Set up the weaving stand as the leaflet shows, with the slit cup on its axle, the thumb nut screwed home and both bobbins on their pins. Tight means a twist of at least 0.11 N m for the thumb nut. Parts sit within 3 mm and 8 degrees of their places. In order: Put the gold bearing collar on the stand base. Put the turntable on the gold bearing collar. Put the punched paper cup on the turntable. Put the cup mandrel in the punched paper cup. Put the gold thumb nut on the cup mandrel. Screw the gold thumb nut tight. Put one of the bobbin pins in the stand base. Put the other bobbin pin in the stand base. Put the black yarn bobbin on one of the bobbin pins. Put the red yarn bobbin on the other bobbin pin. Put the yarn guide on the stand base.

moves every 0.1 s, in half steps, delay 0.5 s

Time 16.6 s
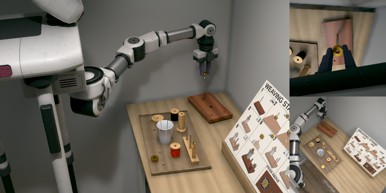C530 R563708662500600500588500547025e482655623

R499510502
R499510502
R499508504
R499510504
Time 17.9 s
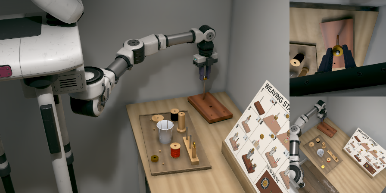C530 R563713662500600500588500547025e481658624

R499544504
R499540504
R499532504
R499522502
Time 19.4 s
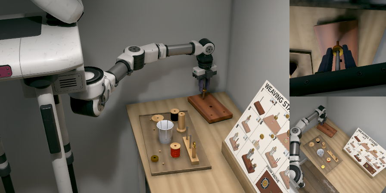C530 R563730662500600500588500547025e481666625

R500488500
R502470501
R502444499
R502424494
R494412490500498500500
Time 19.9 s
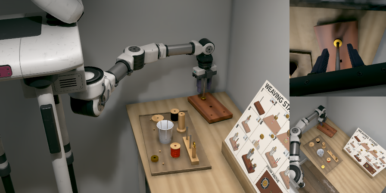C530 R563730662500600500588500547046e481666625

R486416484500498500506
R460450471500494500500
R433488455500488500511
R419512449500486500500
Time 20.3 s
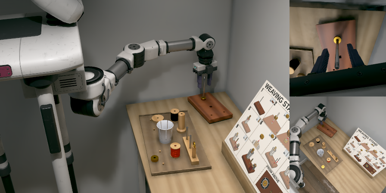C530 R563722662500600500588500547046e481663624

R417516448498488501505
R417518446498488501500
R415518446498486501505
R415518446500486500500
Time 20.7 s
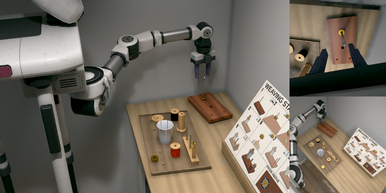C530 R558708657500600500587500550057e475654626

R415518448498486499506
R416522450498486499500
R420530451498486501500
R430538454499490502500
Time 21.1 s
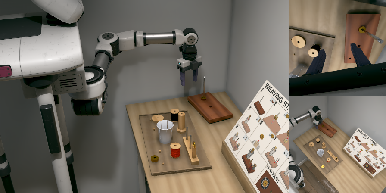C530 R540711646500600501582500557067e454652631

R439546459
R449554467498498499500
R457558474498498499505
R464560480
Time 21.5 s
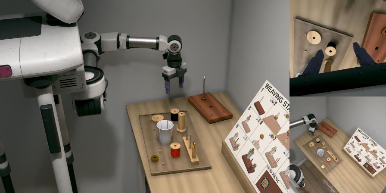C530 R523715636501600501576499565073e435651631

R470556481
R479544486500500500497
R486528492
R493512496
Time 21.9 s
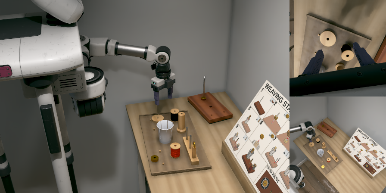C530 R511725628500600500573499568073e422653629

R498504499500500500507
R500500500
hold
hold
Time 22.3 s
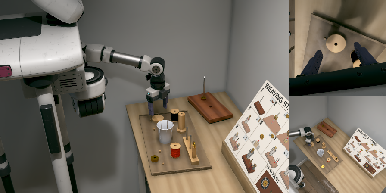C530 R505735624500600500573500568078e417658629

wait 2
R500510500
R501522498
R499536498
R499542498
R500538500
R500528500
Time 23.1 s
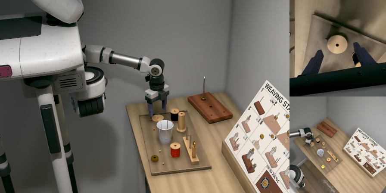C530 R505736624500600500573499568075e416659628

R500514500
R500504500
hold
hold
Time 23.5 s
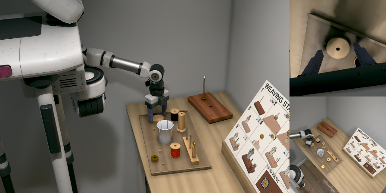C530 R505744624500600500573500568075e417662629

R500500500500500500496
hold
R500500500500500500496
R500500500500500500496
R500500500500500500496
R500500500500500500496
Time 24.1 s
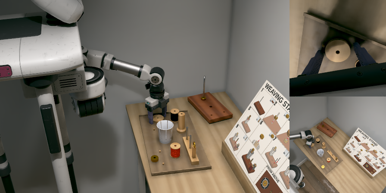C530 R505747624500600500573500568075e418664629

R500500500500500500496
R500500500500500500496
R500500500500500500496
R500500500500500500496
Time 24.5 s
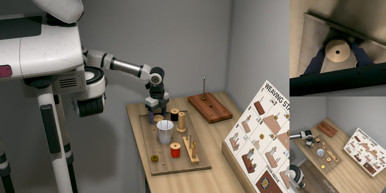C530 R505747624500600500573500568067e418664629

R500500500500500500496
hold
R500500500500500500496
R500500500500500500505
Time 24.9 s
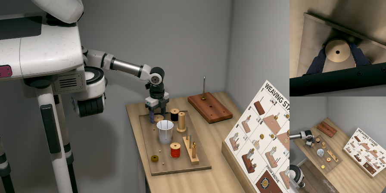C530 R505746624500600500573500568059e418664629

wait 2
R500486500
R500468500
R502440501e493474496
R504418501
R516406511499502502500
R532408521499504502500
R553424535500510500500
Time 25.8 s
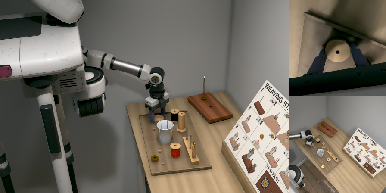C530 R505746624500600500573500568057e418663629

R568440546500514500500
R578452550500516500500
R581456553500514500500
R583458554500514500500
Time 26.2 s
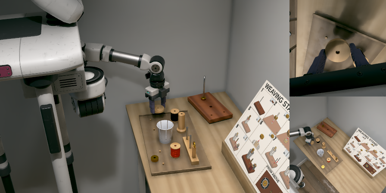C530 R506730624500600500573500568057e417656628

R583458554501514498500
R583460554502516499500
R580464555502516499500
R577474552502512501500
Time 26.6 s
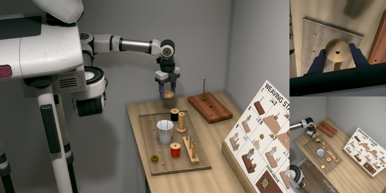C530 R519717633500600500579500561057e429651630

R572486548502508501500
R565496544
R559504541
R556510538
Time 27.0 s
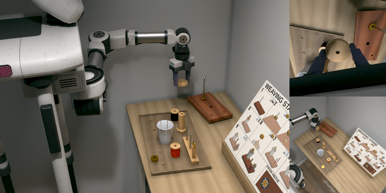C530 R536708644500600499585500553057e447650631

R553512535
R538510527
R524508517
R510504509
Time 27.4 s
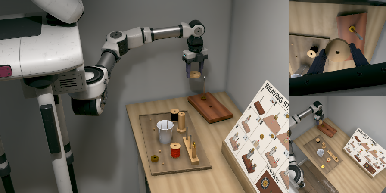C530 R551704654499600499588501547057e465650628

hold
R499500502
hold
hold
